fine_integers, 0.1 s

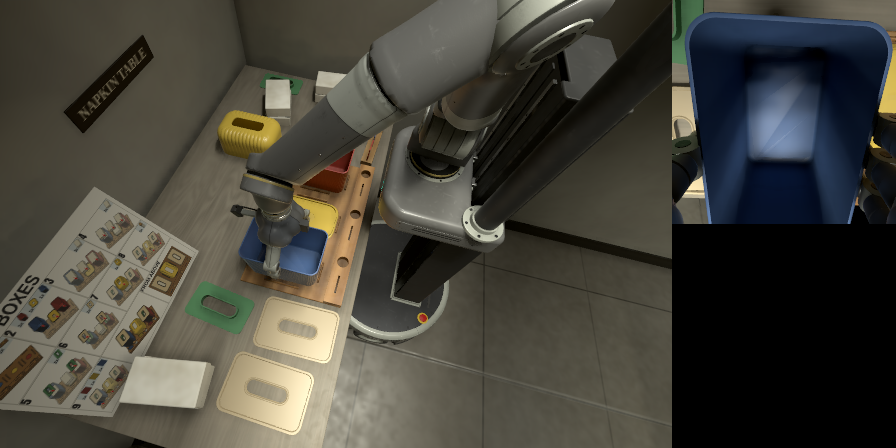R 365 271 140, 0 0 -100, 1 -100 0, 118, tips 0 -73 176, 30 69 178, 0 69 178, -30 69 178. Base. Camera 204 553 836, 7 -48 -88, -96 -26 7
36525,27141,14026,31374,191,-47,11798,0,-7262,17579,3034,6872,17835,0,6866,17801,-3034,6861,17790,0,0,0

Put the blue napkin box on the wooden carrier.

36558,27181,13899,31390,207,-89,10344,0,-5827,17754,3034,5904,17927,0,5775,17899,-3034,5670,17888,0,1,0
